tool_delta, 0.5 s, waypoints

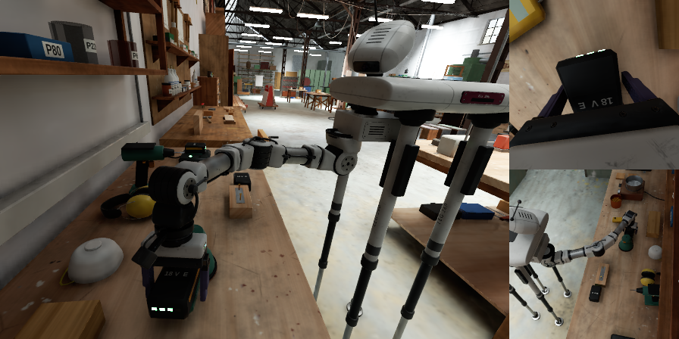R -135 408 340, 0 99 -14, -100 0 1, 96. Camera 465, 2 37 93, 100 -5 0

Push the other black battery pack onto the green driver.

R487497425500500500500
